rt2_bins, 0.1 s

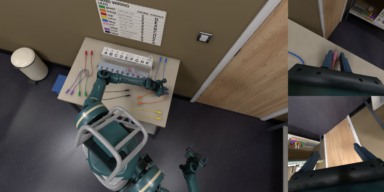R 410 -329 99, 71 0 -71, 0 100 0, 110. L 584 118 30, 54 -45 -71, -64 -77 0, 24. Base. Camera 63 -134 1344, 26 24 -93, 74 -68 3

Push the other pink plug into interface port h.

0 128 128 128 128 128 128 0 128 128 126 128 128 128 199 128 128 128
